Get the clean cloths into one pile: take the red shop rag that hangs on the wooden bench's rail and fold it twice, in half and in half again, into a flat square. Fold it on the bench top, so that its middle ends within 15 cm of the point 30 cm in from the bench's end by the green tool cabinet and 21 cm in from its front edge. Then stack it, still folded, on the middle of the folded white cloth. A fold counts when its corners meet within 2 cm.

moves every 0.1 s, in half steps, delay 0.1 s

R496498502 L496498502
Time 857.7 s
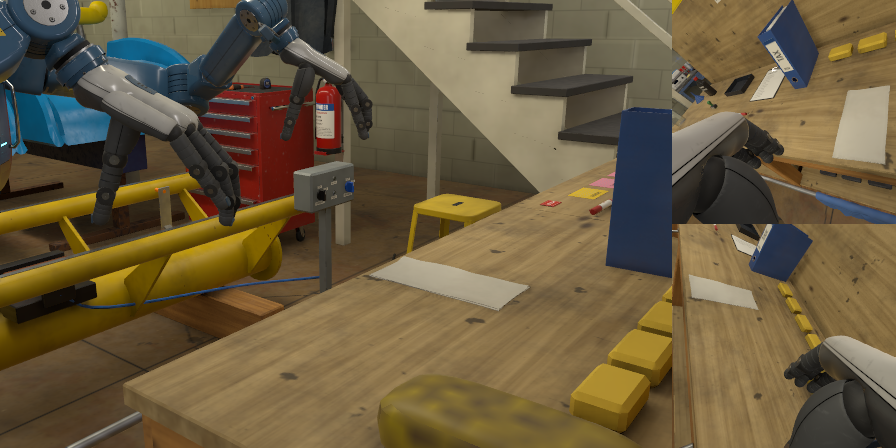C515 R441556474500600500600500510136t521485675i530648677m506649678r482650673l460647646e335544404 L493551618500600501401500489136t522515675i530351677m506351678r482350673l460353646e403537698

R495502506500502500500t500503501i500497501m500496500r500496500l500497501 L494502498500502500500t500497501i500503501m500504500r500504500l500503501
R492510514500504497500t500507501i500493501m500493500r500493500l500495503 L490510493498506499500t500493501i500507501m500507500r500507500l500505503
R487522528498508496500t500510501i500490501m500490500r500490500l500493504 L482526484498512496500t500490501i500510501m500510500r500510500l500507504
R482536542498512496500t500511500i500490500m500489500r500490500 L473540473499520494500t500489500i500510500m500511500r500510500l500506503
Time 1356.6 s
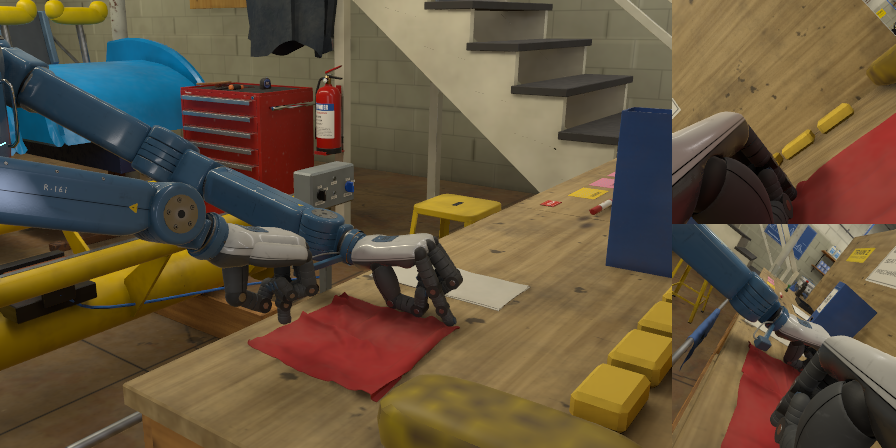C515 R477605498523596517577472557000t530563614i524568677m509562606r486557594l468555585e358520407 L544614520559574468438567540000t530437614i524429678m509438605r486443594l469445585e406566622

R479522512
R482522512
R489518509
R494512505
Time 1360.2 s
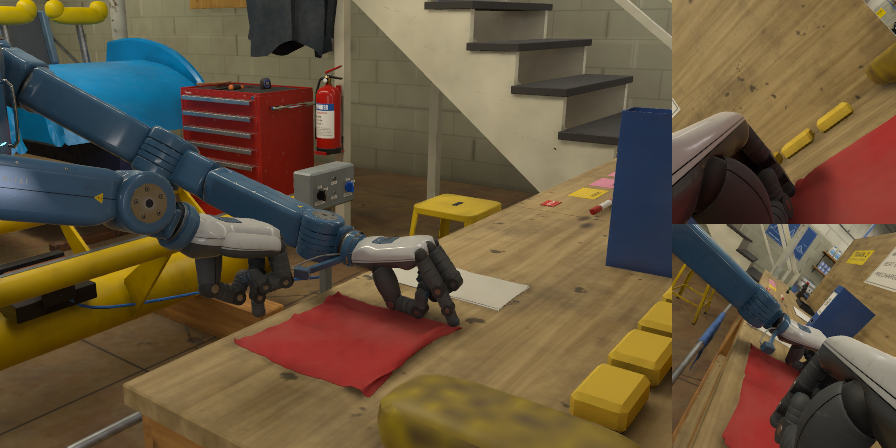C515 R469600495523596517577472557000t530563614i525566676m509562606r486557594l468555585e348519403 L544614520559574468437567540000t530437614i523423679m509438605r486443594l469445585e406566621

Li501507498
Li501509498
L496500505
L496496505i501510497
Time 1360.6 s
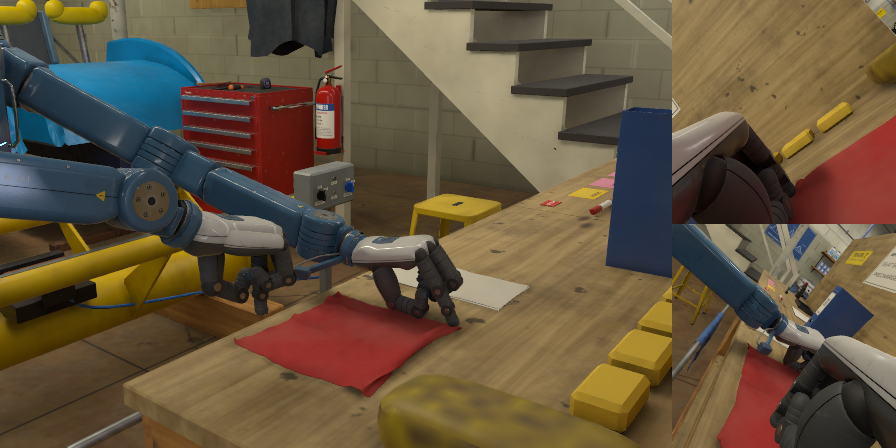C515 R470599495523596517577472557000t530563614i525566676m509562606r486557594l468555585e349518403 L544614520559574468437567540000t530437614i523424679m509438605r486443594l469445585e406566621

L498490506
L495476506i501508497e516470509
L490462510500500503500i501509497e525458528
L476454522502502504500i501505498e531450557
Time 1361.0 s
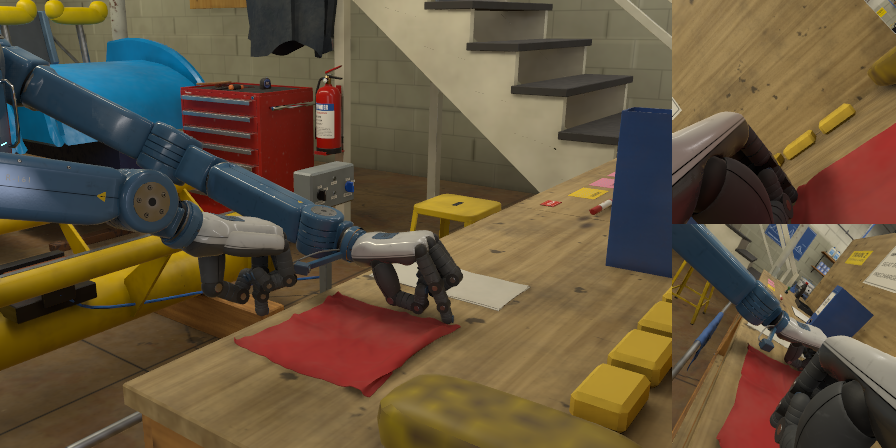C515 R470600495523596517577472557000t530563614i525566676m509562606r486557594l468555585e349519403 L544611520559574468437567540000t530437614i525434676m509438605r486443594l469445585e407564624

L460456535504504508500i500499501e532446579
L444460551506508512500i499495502
L431466559508510516500i499496502
L424468564509510519500i500498501
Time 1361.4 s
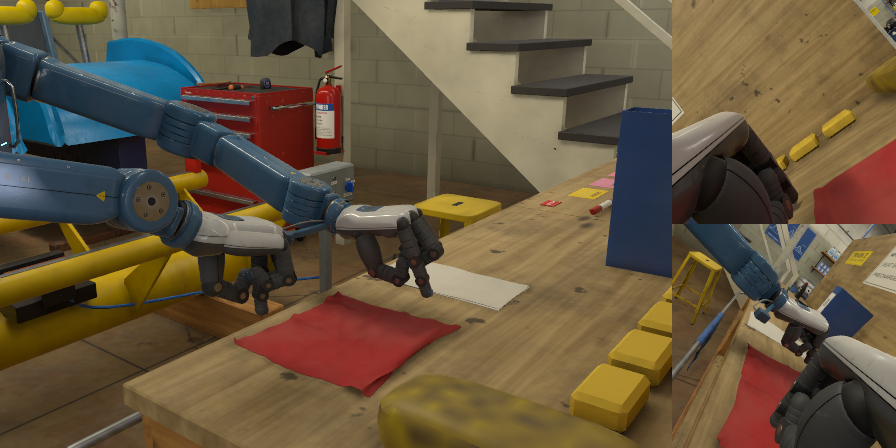C515 R470599495523596517577472557000t530563614i525566676m509562606r486557594l468555585e349518403 L534603529554578469435562544000t530437614i525433677m509438605r486443594l469445585e413554644

L422468564509510519500
L422468564510510520500
L423468563510510520500e508386567
L427466561510510520500e504388557
